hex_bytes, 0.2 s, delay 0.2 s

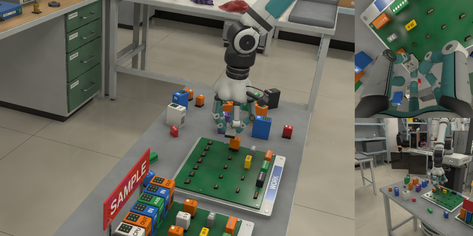R 188 585 1116, -1 100 1, -97 -1 25, 23, tips 0 -28 147, 26 -9 109, 9 12 148, -9 13 148, -25 -8 108. Base. Camera 685, 4 46 89, 100 -8 0

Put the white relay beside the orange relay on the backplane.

8027F48CD7FD804809F28800800800800800800800800800800800800800800800800800800
